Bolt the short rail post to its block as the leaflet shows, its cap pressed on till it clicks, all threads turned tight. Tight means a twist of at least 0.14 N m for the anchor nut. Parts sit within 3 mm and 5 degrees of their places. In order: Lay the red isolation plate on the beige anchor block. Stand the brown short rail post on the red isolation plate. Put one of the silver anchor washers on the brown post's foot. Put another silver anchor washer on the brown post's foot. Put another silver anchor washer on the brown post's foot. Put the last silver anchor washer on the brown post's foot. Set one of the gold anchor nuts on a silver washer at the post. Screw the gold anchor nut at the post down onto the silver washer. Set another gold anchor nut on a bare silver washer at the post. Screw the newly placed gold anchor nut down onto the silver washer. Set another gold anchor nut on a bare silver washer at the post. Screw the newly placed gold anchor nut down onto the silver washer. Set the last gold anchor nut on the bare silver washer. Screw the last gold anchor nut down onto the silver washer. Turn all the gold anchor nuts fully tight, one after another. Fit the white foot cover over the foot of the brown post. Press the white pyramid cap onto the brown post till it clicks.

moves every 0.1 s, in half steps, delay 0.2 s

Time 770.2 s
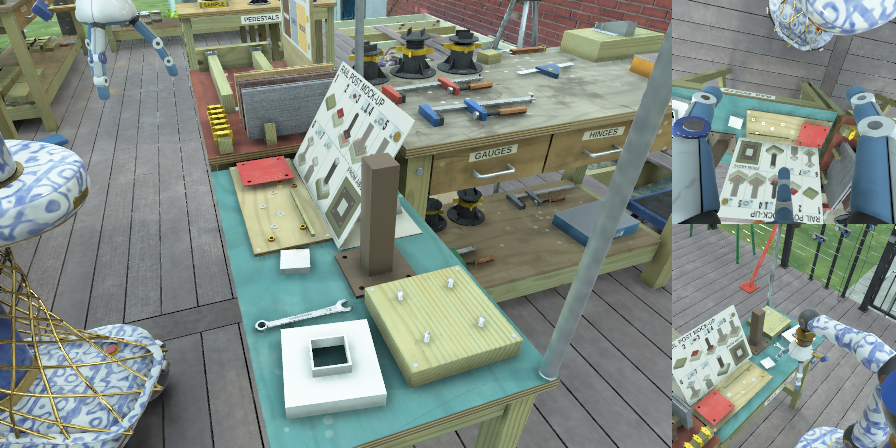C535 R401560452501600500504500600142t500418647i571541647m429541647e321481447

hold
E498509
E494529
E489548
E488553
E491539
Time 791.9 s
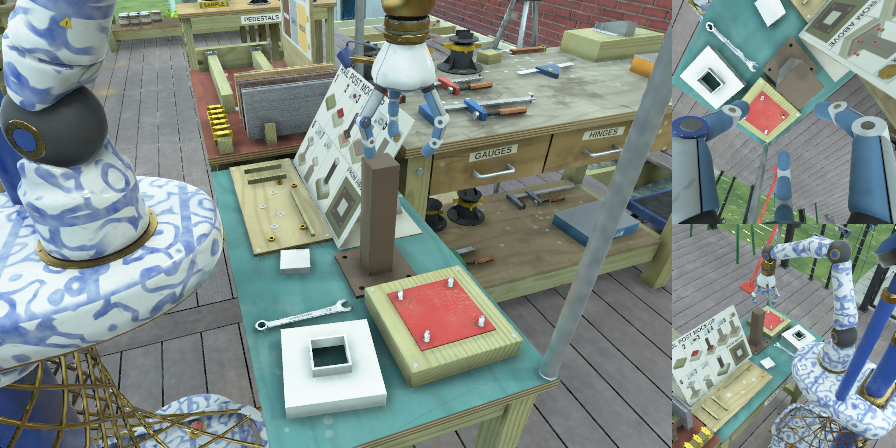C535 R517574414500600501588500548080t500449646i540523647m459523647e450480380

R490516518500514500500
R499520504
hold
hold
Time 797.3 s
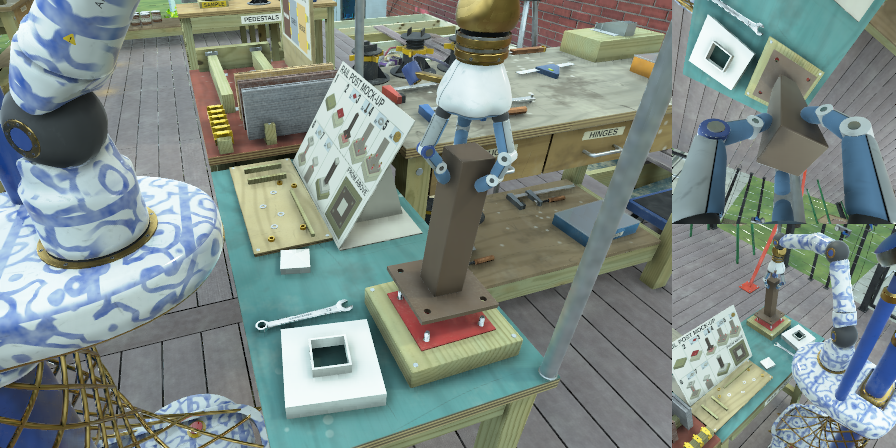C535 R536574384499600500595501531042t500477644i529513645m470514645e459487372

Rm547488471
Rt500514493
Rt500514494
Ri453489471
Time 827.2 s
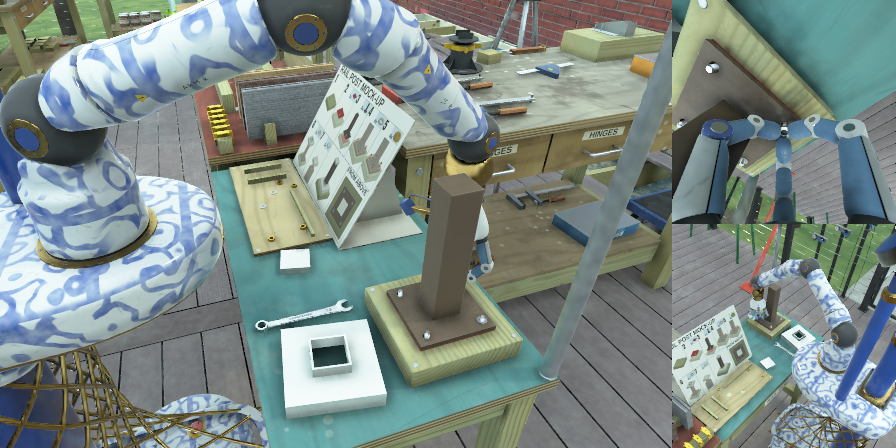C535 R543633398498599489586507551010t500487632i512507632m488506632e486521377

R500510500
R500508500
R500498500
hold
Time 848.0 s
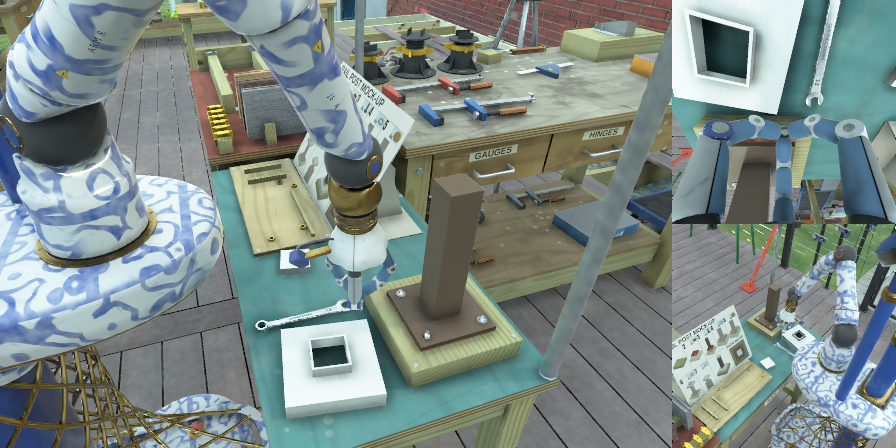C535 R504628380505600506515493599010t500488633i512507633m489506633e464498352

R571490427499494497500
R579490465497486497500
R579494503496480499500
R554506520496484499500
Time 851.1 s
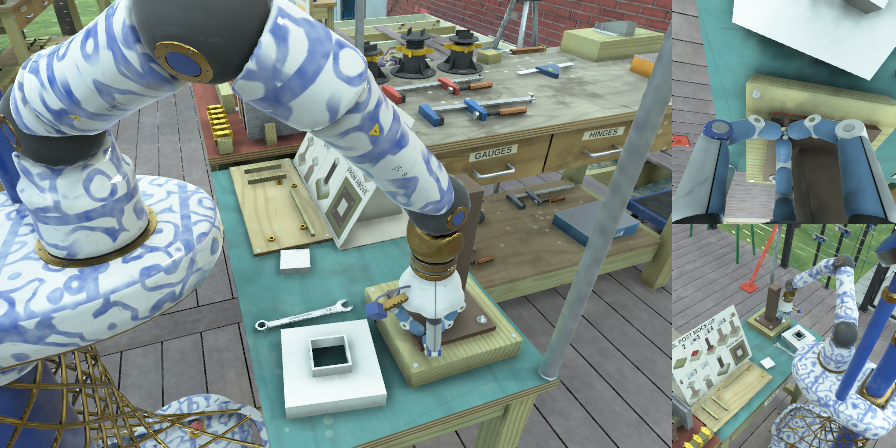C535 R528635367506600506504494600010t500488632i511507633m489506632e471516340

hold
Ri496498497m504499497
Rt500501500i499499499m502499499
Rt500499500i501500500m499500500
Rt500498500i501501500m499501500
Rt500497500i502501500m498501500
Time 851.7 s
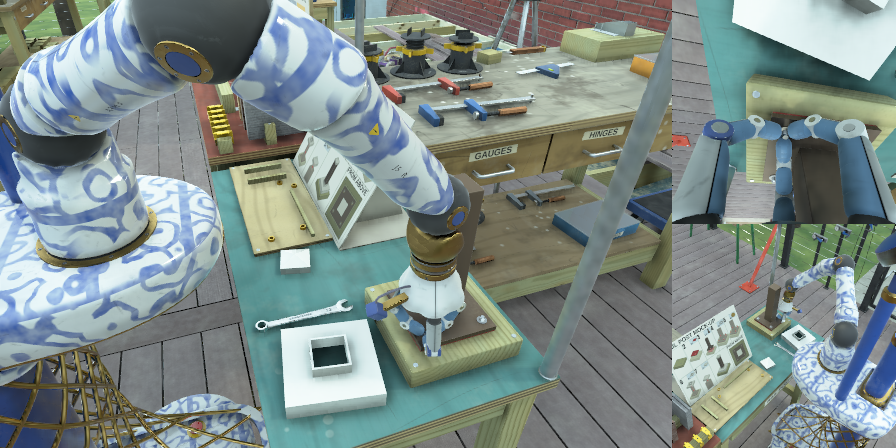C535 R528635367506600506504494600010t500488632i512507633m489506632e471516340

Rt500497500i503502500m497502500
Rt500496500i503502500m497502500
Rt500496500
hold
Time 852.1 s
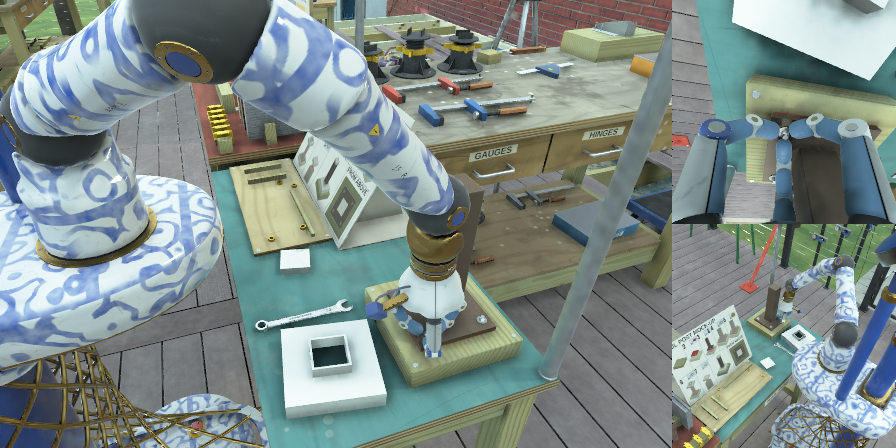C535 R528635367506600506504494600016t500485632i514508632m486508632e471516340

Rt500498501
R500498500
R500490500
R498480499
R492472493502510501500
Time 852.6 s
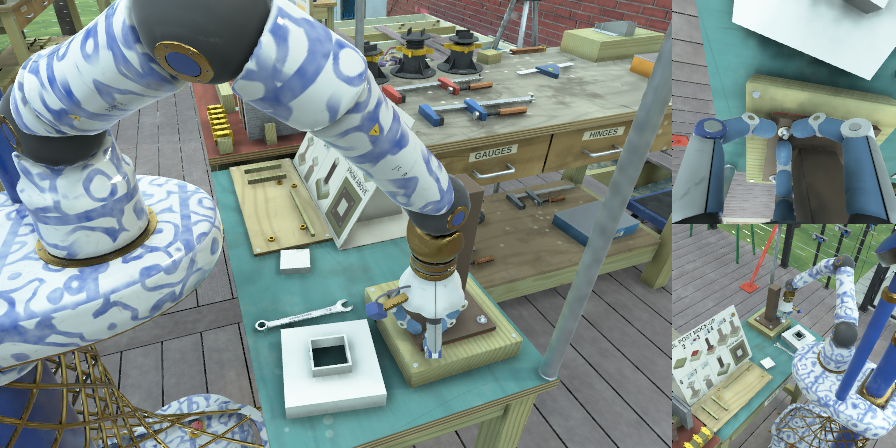C535 R528635367506600506504494600020t500482632i515509632m485509632e471516340

R482468485502524501500
R461474489503550503500
R442484504506574508500
R430494534506586508500
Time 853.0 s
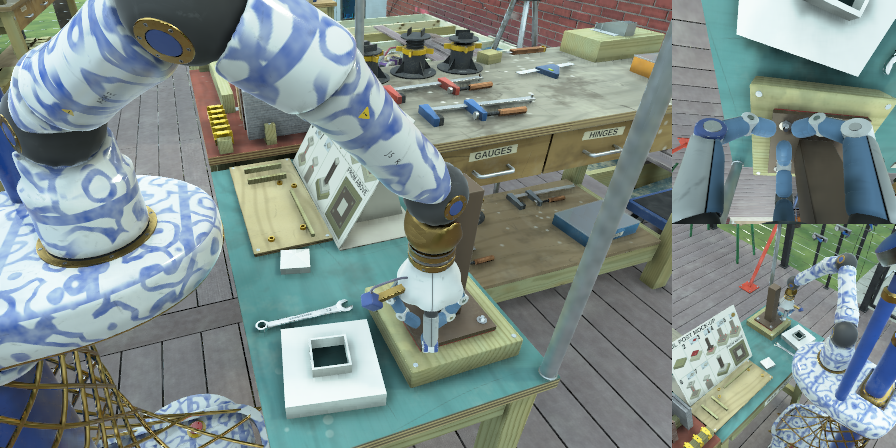C535 R526630366507600506512493599020t500482633i515509632m485509632e468511340

R426502558504586508500
R427508575501582509500
R431508582501580509500
R434508585501578509500
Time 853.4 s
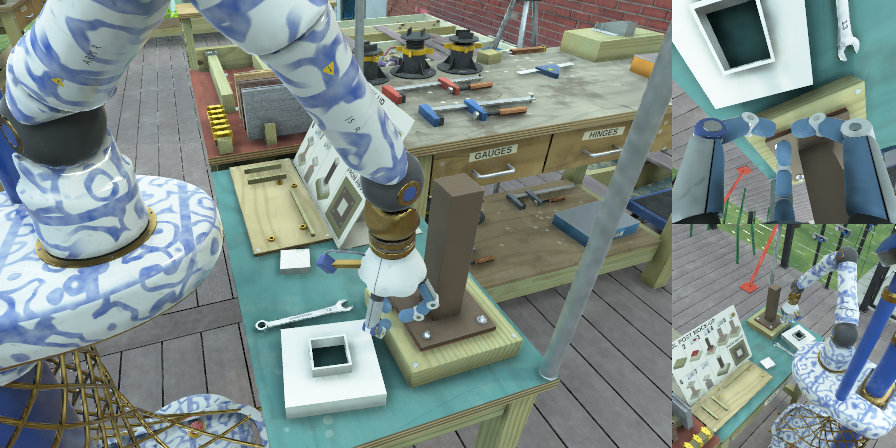C535 R513628372507600506564491576020t500482633i515509632m485509632e465500350

R433508587502576507500
R435508588500576506500
R436506586500574506500
R435508588500574506500
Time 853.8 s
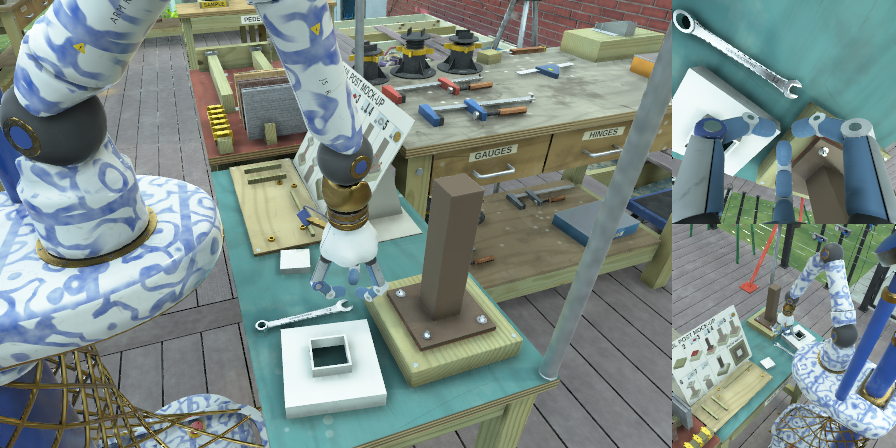C535 R499630390505600504596494529020t500482633i515509632m485509632e467493373

R435508588500574506500
R433508587498576506500
R433508587499576504500
R435508588499574502500
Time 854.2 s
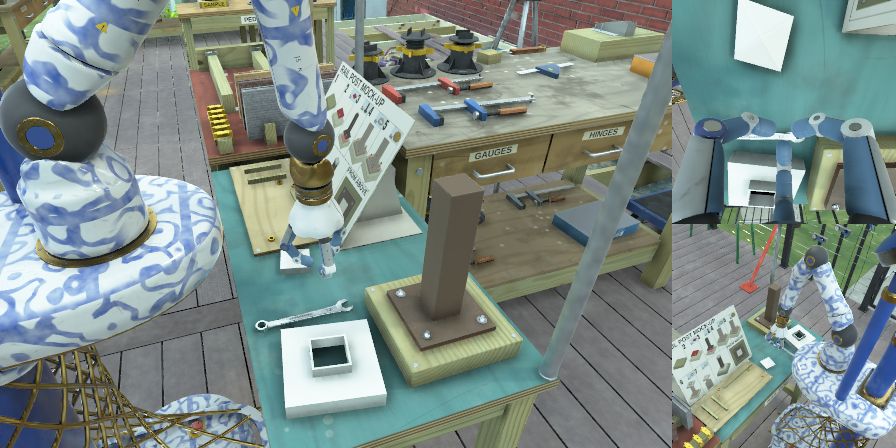C535 R485632409503600503597498475020t500482633i515509632m485509632e464491397

R436508586499574504500
R436508584499574504500
R439508581499570502500
R450510570499560502500
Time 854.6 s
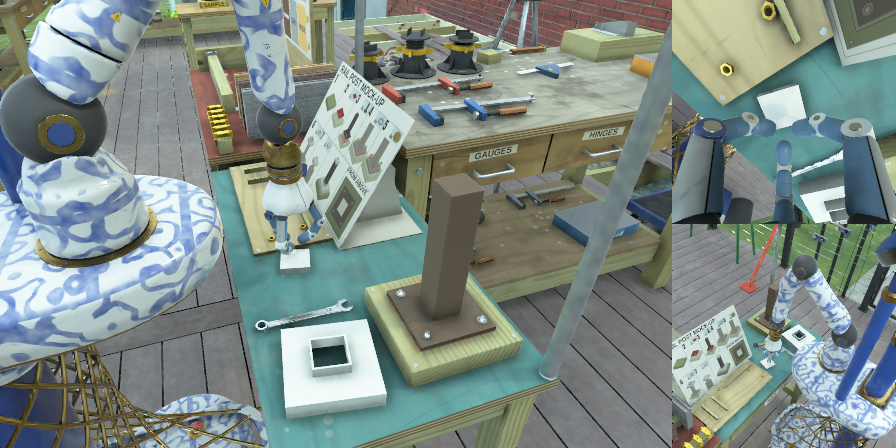C535 R470634430501600501564500423020t500482633i515509632m485509632e453492422

R462512553499544502500
R478518528500524500500
R492522512
R499516502502502501500
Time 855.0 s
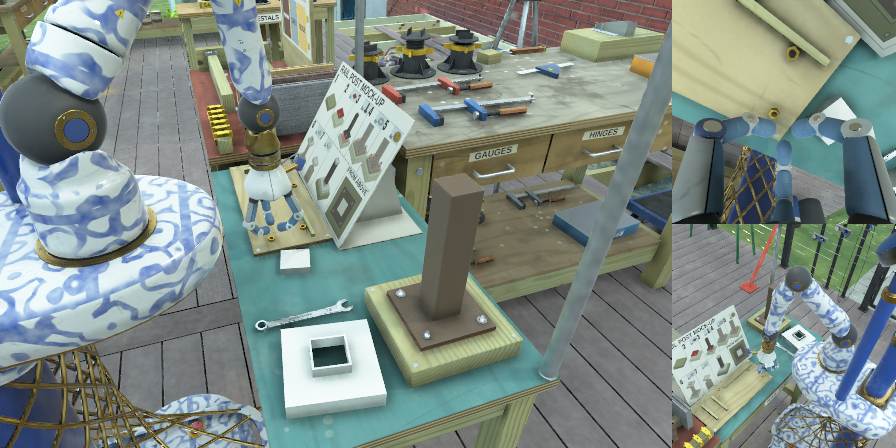C535 R460636442500600500532500405020t500482633i515509632m485509632e445494432

hold
hold
hold
hold
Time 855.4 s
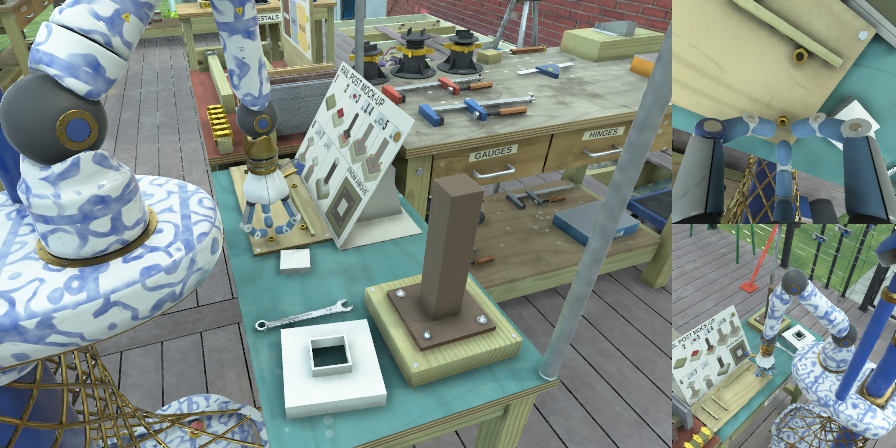C535 R459639444500600500527500404020t500482633i515509632m485509632e447497434

R500516500500498500500
R500530500498496499500
R500530500
R500522500500498500500
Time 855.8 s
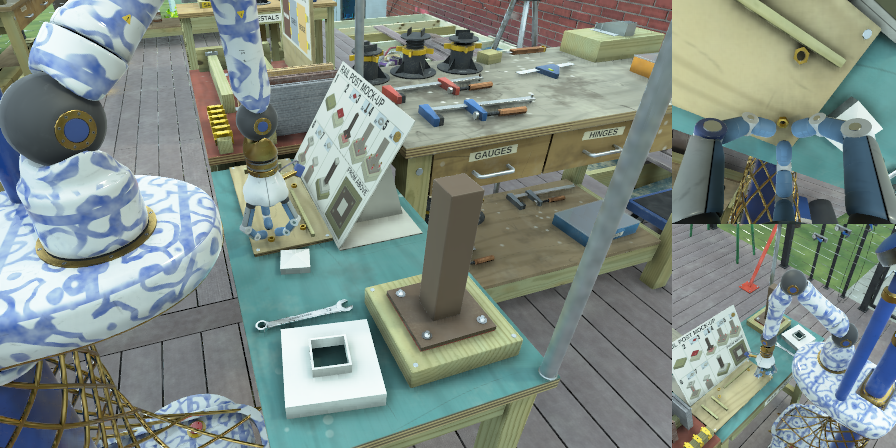C535 R459641444500600500528500404020t500482633i515509632m485509632e448498434

hold
R500504500
hold
hold
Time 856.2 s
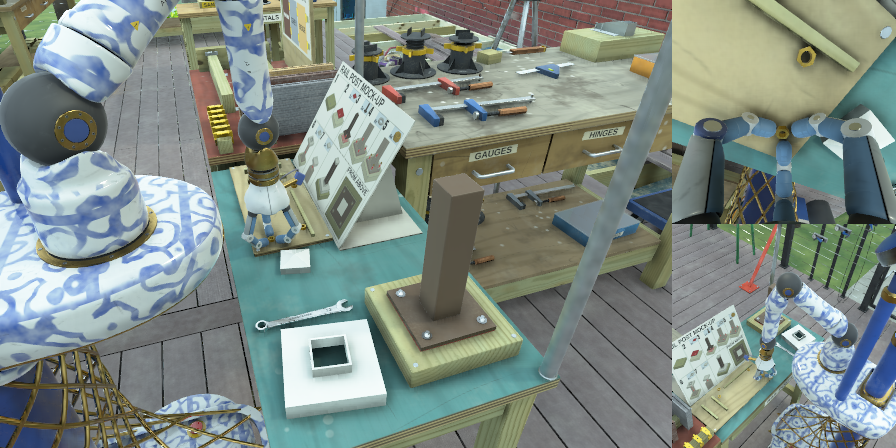C535 R459645444500600500529500404020t500482632i515509632m485509632e450502436

Rt500503500i498498500m502499500
Rt500505500i496497500m504498500
hold
Rt500504500i496498500m504497500
Rt500504500i496498500m504497500
Rt500499500i499500500m501499500
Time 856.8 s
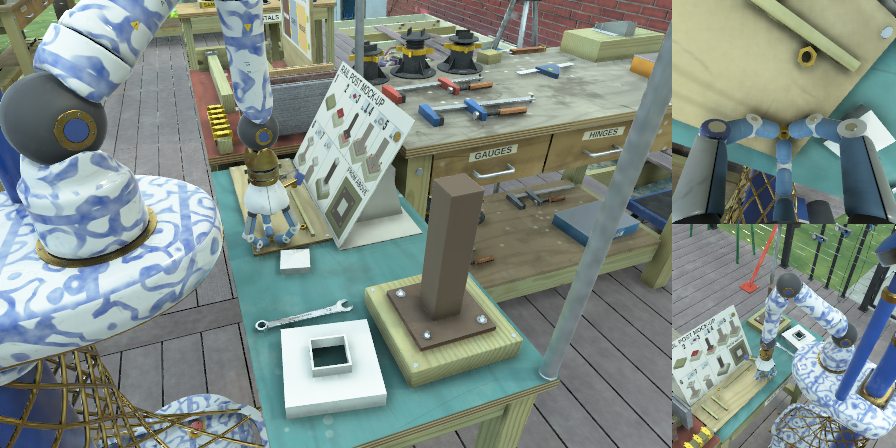C535 R459645444500600500529500404012t500486632i512507632m488507632e450502436

R500500500t500501498i497498497m503498497
Rt500502497i496498496m504498496
Rt500504498i495497497m505498497
Ri496498498m504498498
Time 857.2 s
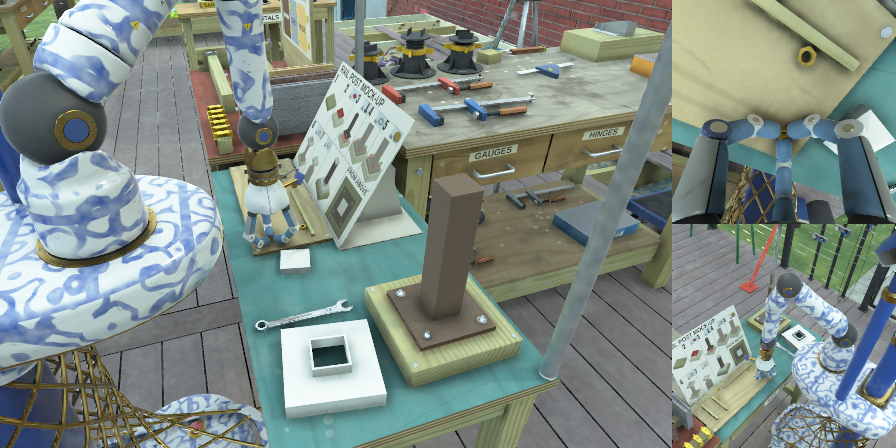C535 R459645444500600500529500404010t500486632i511506633m489506633e450502436

hold
hold
R500488500
R505474497
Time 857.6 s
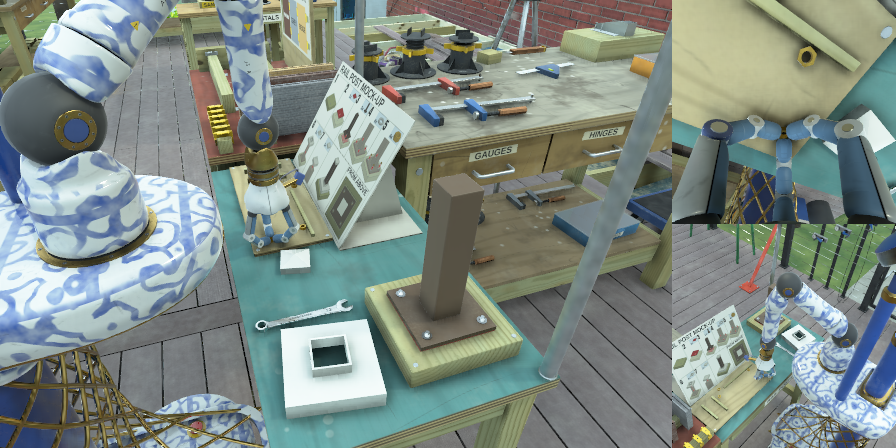C535 R459645444500600500529500404009t500488632i511506632m489506632e450502436

R530464485499498502500
R558460471501496503500e521470448
R581464459503496503500
R590468452501496503500
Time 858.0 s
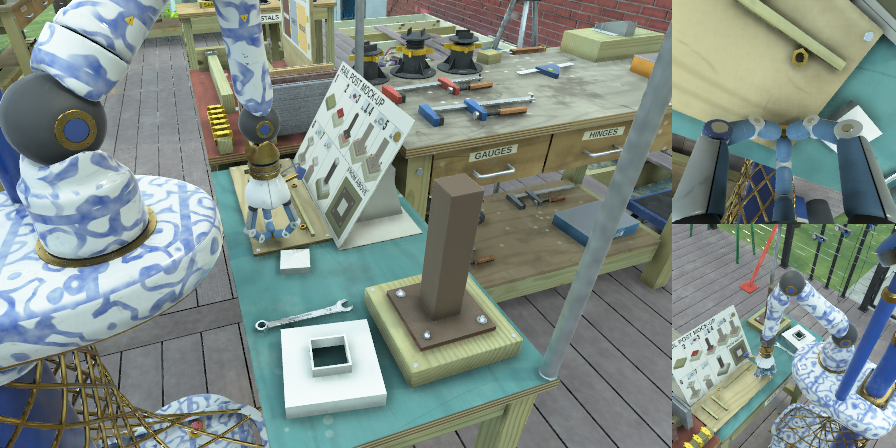C535 R462641443500600500530500405008t500488632i510506632m490506632e449498433

R592474451501494503500
R593478449501494503500
R595480449503494503500
R594482451503494503500
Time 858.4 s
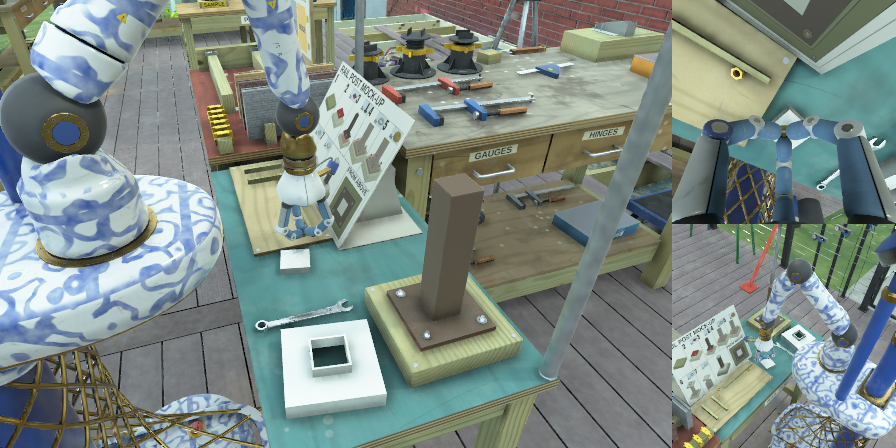C535 R480634433498600501534502406008t500488632i510506632m490506632e457494420

R599484457501494503500
R601486464499494504500
R604490471499492504500
R607494476499490504500
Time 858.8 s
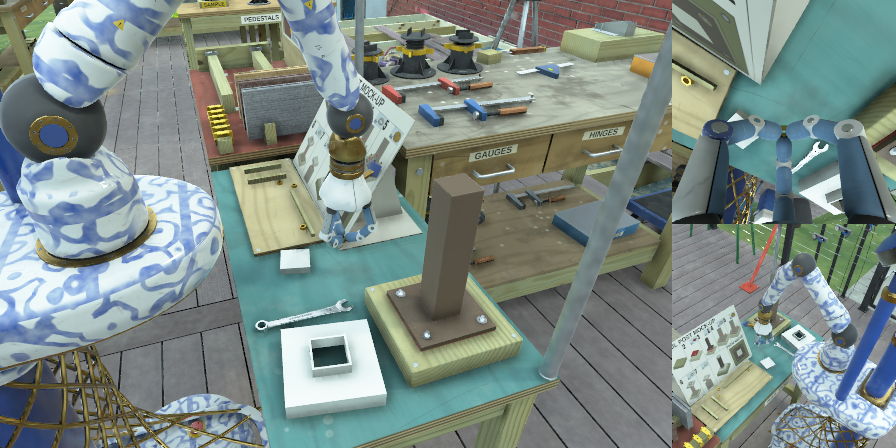C535 R503629421495600502538504408008t500488632i510506632m490506632e467497408

R607494481499490504500
R607494483499490504500
R607494481499490502500e547564478
R609494477501492503500
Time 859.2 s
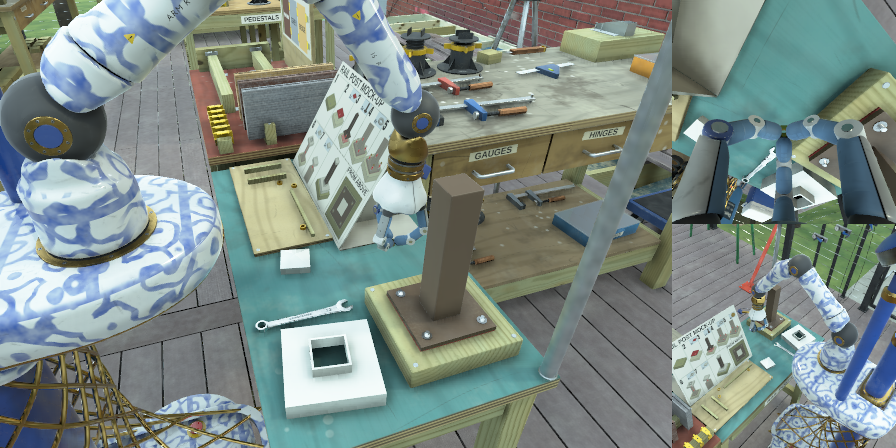C535 R525627416491600501544505411008t500488632i510506632m490506632e477508404

R606494468501492503500
R597494454501490503500
R577494433501492503500
R559492412502494501500
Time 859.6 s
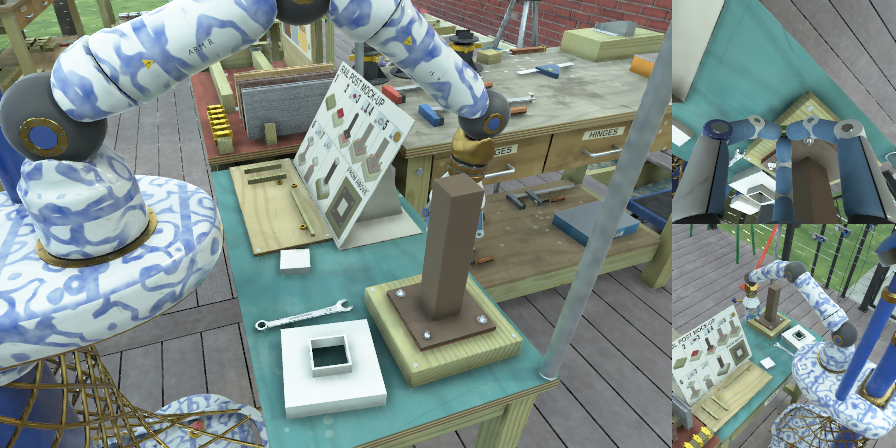C535 R547626410487599500550507414008t500488632i510506632m490506632e487525398

R535492400
R515492398503500499500
R496492404503502499500
R483494418501504498500
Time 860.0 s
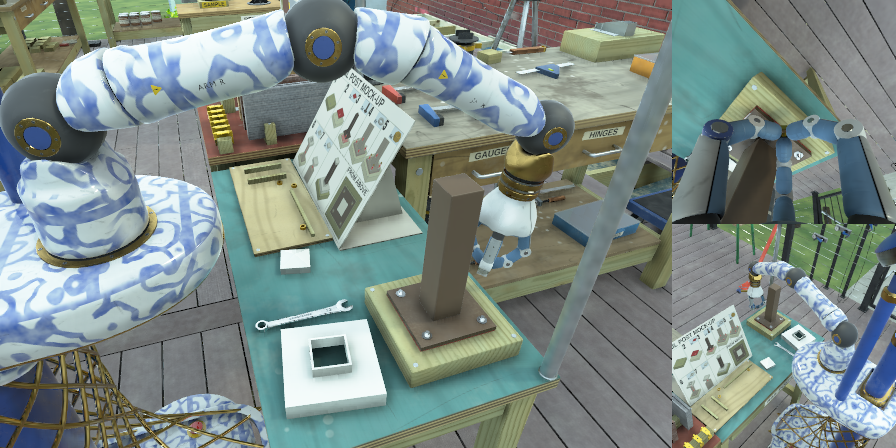C535 R557625391486599501553508416008t500488632i510506632m490506632e490533387

R479498442
R480502466501502498500
R485510487
R489516501
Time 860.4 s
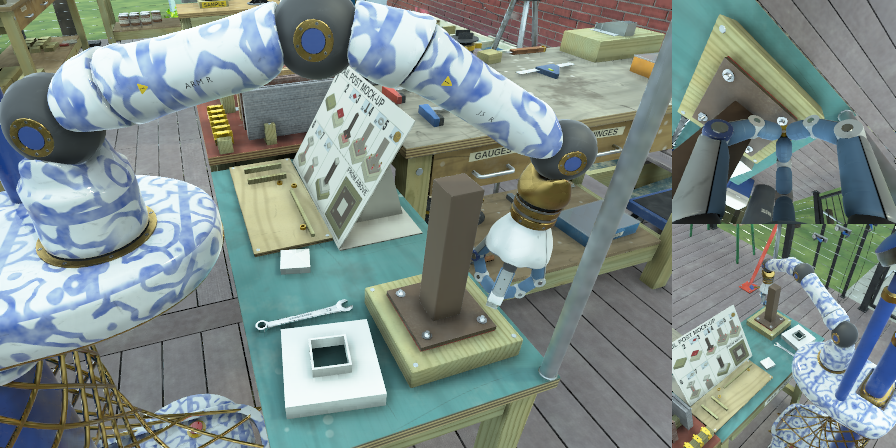C535 R554624377486599502551509415008t500488632i510506632m490506632e489528381

R492516504
R495512503
R496506501
hold
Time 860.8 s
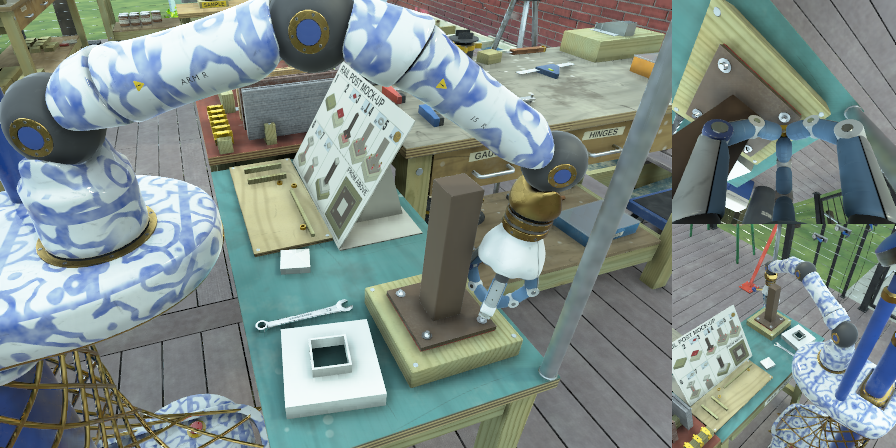C535 R552627375487599502551509415008t500488632i510506632m490506632e488526380

hold
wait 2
R499502502
R499508502t500502499i497497498m504498497
R498510499
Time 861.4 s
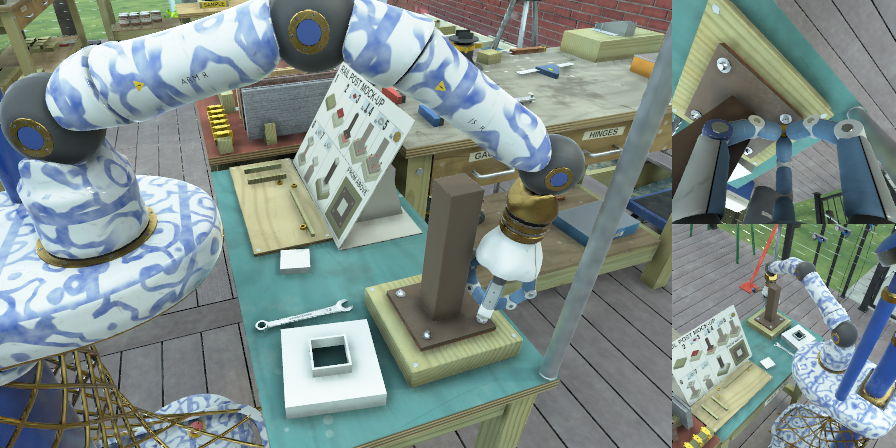C535 R551628375487599502551509415008t500488632i510506632m490506632e488526380

R498512499
R498512499
R500510500
R500510500
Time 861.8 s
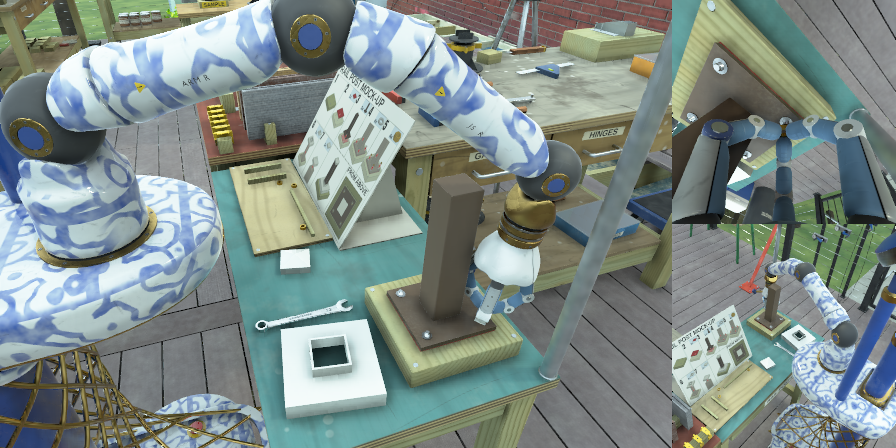C535 R551630375487599502551509415008t500488632i510505632m490506632e489527380

R500510500
R500512500
R500500500
hold
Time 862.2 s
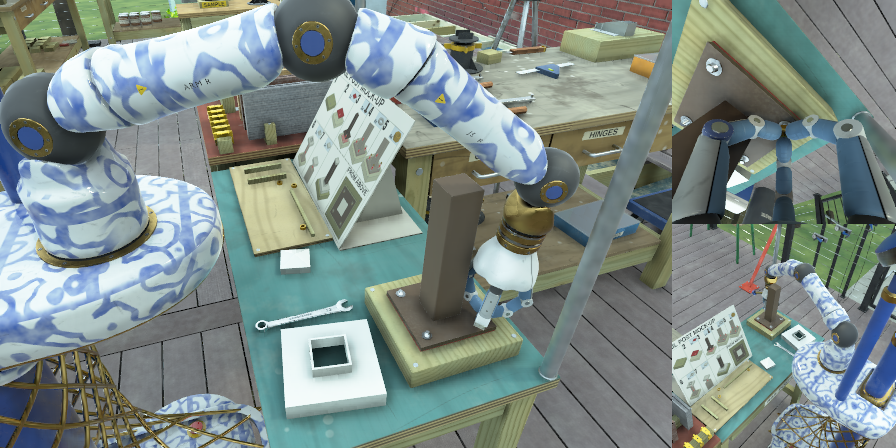C535 R551632375487599502551509415008t500488632i510505632m490506632e489529380

hold
hold
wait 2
R497500501496524505500
R497500501491548510500
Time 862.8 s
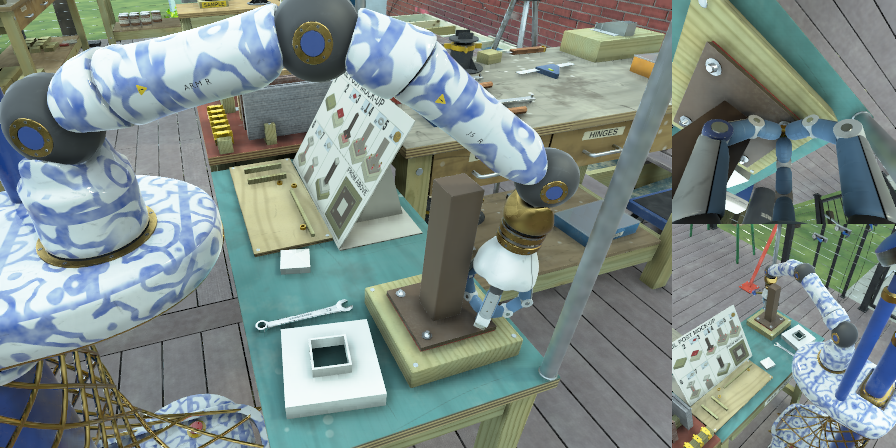C535 R551632375487599502551509415008t500488632i510505632m490506632e489529380

R497500501487568508500
R497500501486578504500t500502498
R497500501485584499500
R498500499485580499500i496498498
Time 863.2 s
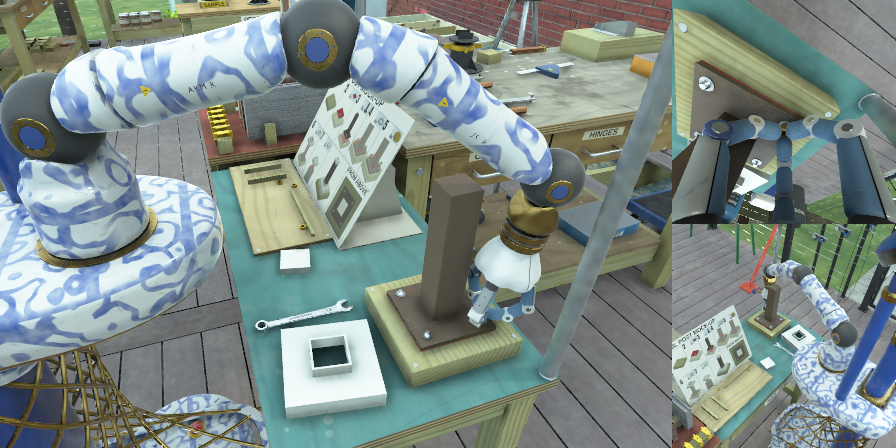C535 R551632375483599501524505403008t500488632i511505632m490506632e490532383

R498496499492552499500m503497498
R498494499
R498494499i495498497m503498498
Rt500503499
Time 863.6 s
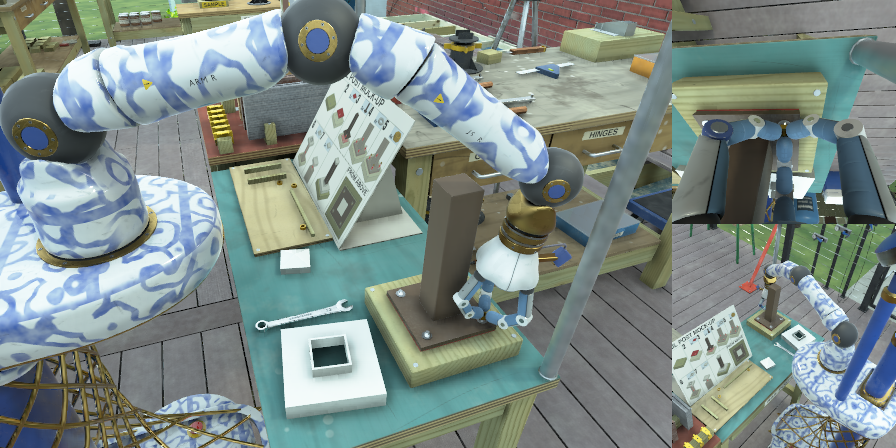C535 R551632375484599502472497404007t500488632i511505632m491506631e490531386

Ri495498497
hold
Ri494498497m501499500
hold
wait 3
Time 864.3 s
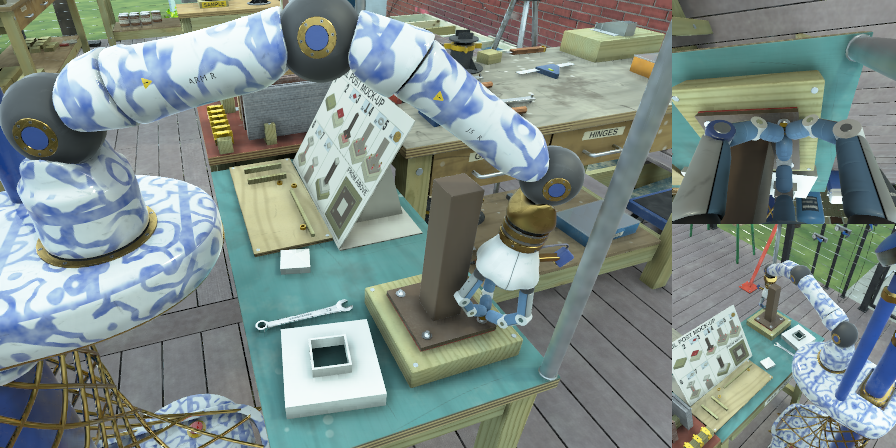C535 R551631375484599502471497404003t500491631i510505633m494504630e490531386

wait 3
R500500500
hold
Rt500501500m501499500
R497498501m502499499
Ri495498497
Rt500499500i497499497m499500500
R497500501t500496501i501501499m495502501
Rt500493502i504503500m492504502
Ri504503500m493504502
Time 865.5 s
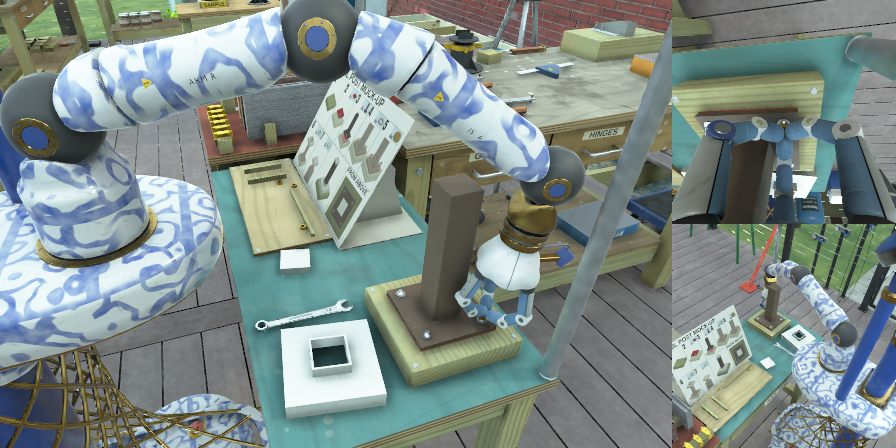C535 R551631375484599502471497404003t500490631i510505633m494504630e490531386

hold
hold
Rt500499500
hold
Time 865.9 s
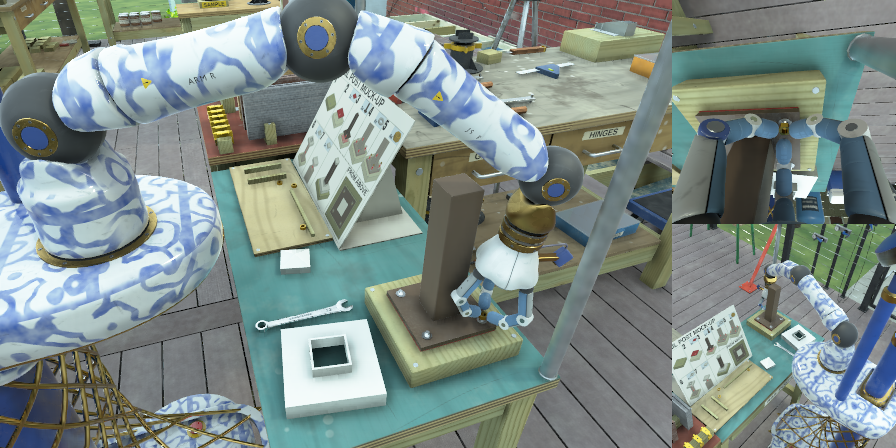C535 R551631375484599502471497404015t500484633i513508632m487508632e490531386

R498506499496496494500
R498512499493490489500
R497510501492490491500
hold
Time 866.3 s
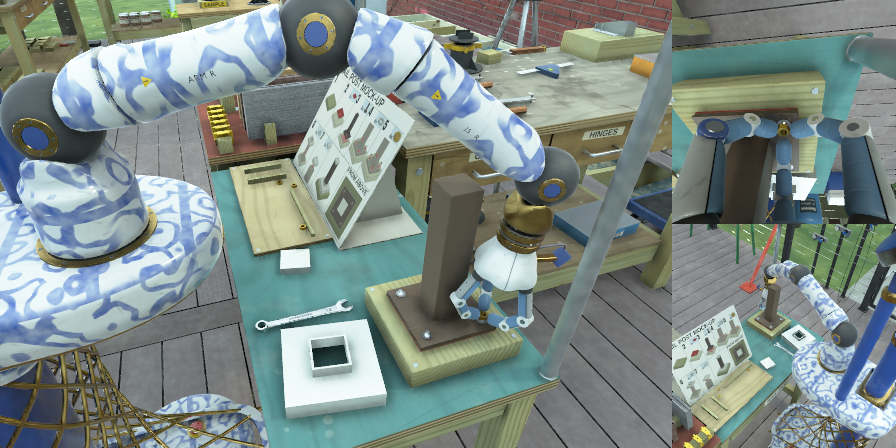C535 R551632375487599500473496404017t500484633i514508632m486508633e490530386

hold
hold
hold
R489504507504502512500
R480506508505502523500
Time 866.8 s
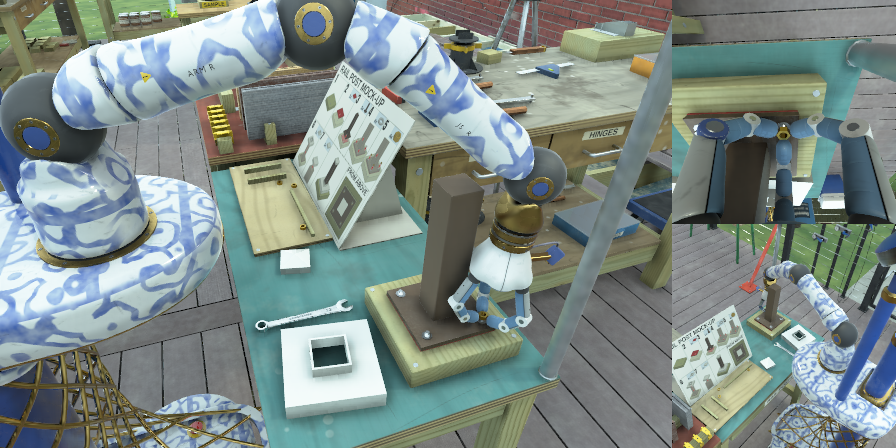C535 R550633375490599497476494403017t500484633i514508632m486508633e489528388

R485506495502508520500
R494504481497512509500
R508504477496512492500
R521502482498510480500
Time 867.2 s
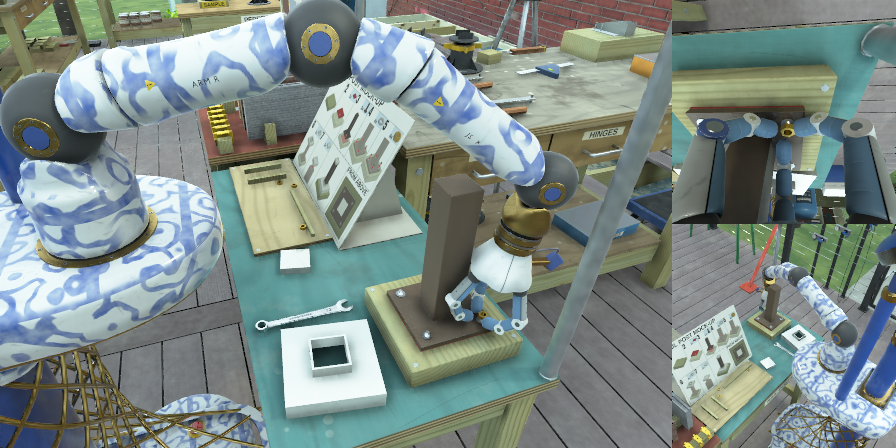C535 R548634375479598499474494404018t500483633i516509632m486508633e490533387

R530502491501508477500t500502499
R530504504504506482500t500504498
R517502518503494492500t500504498
R504498527502482501500
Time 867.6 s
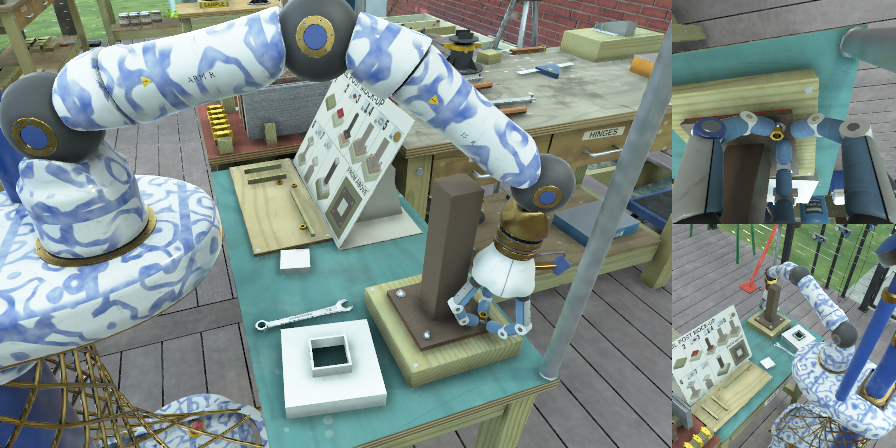C535 R551634373488599500467496406019t500481634i514508632m486508633e490531386

R491498527504478508500t500500501
R480498521506480513500t500499501
R474498508501492517500m502494498
R473498491494508517500m502496499
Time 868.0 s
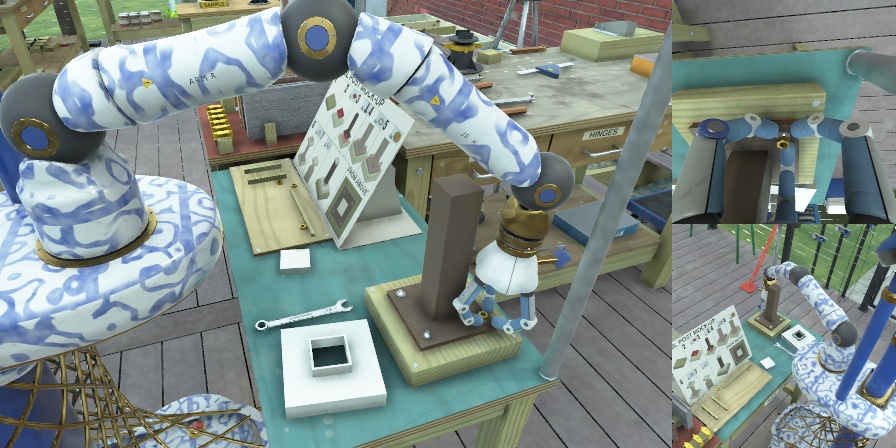C535 R552635376489599501475498403019t500484632i514508632m485513634e490531387

R480502479491516514500m500499500
R490504473494516506500i493500499
R506504477496512492500i492500499
R521502482498510480500m500501500
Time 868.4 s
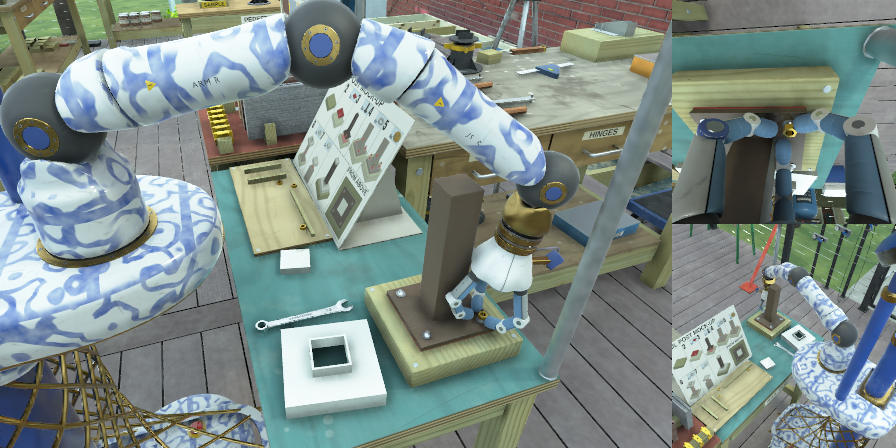C535 R548634376479598499474494404020t500483633i519508633m486507633e491533387

R530502491501508477500t500502499i499500500
R531504502504506482500t500504498i501500500
R517502518503494492500t500504498i502500500
R503498528502482501500t500502499
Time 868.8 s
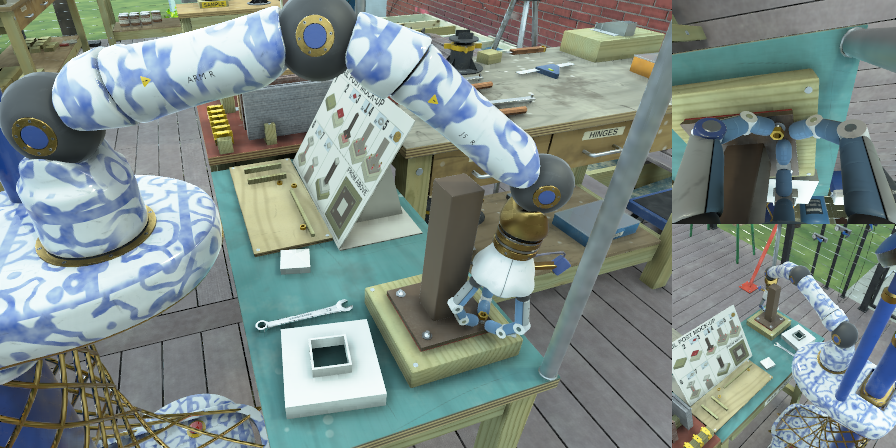C535 R551634373489599500467496406017t500481634i512508632m486508633e490530386

R491498528504478508500t500501500
R480498521506480513500t500499501m501495499
R475498506501494517500m502494498
R474498489494508519500
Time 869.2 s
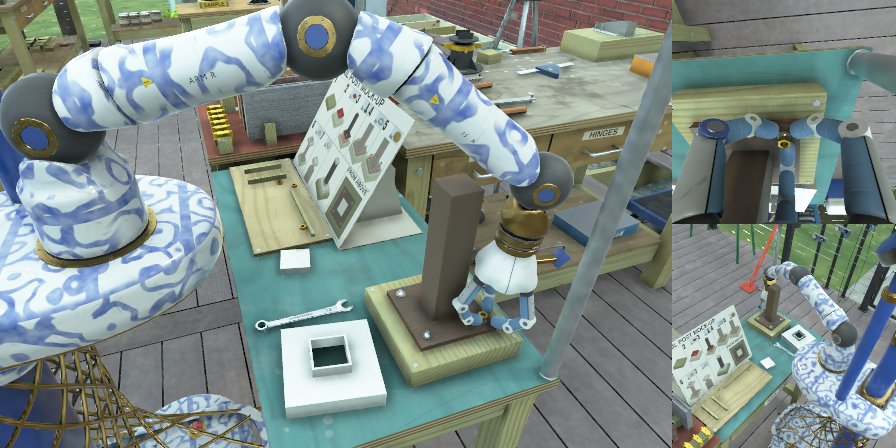C535 R552635377489599501475498403019t500485632i514508632m484513634e490531387

R480502479491514514500m500499500
R490504473494516506500i493500498
R506504477496514492500i493501498m500501500
R521504482498510480500i495501499
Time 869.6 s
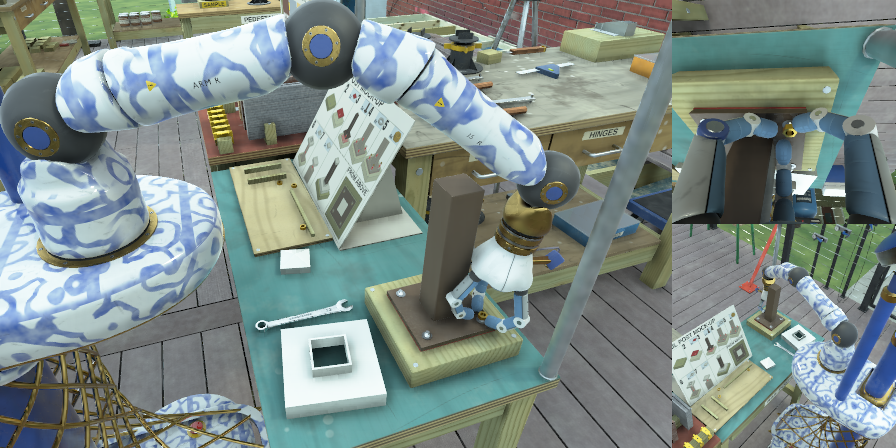C535 R548634376479598499475494404020t500484633i520507633m486508632e491533387

R528504490501508477500i499501500
R528504503504506482500t500503499i501500501
R516502516503494492500t500503499
R503500528501482503500
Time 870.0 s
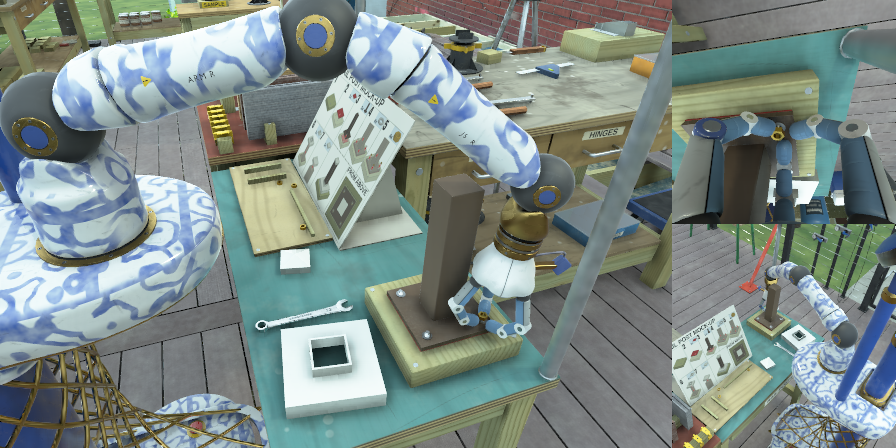C535 R551634373489599500467496406018t500481633i512508632m486508632e490530386

R491498528503476509500m500498500
R480498521506480513500m501495499
R475498506501494515500m502494498
R474498489496508518500t500499501m502496499
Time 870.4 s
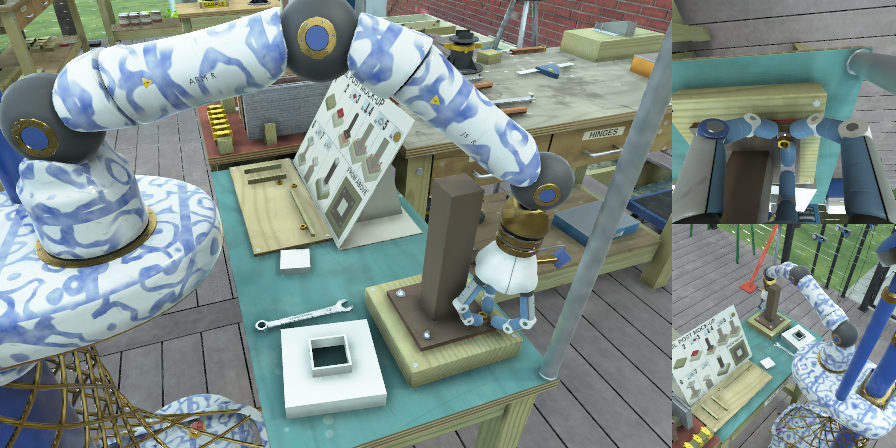C535 R552635377489599501476498403019t500484632i514508633m485514634e490531387

R480502479491514514500m500499500
R489506471491516508500i493500498
R506506477496514492500i493501498
R521504482500510481500i495502499
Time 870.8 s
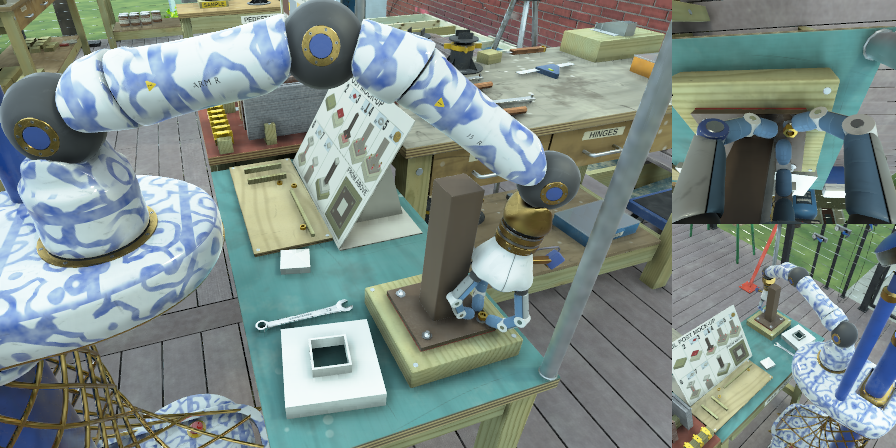C535 R548634376480598499475494403019t500483633i519507633m486507633e491533387

R528504490501508479500t500502500i499502500
R529504501501506484500
R516502516503494492500i502500501
R504500527502482501500t500502500
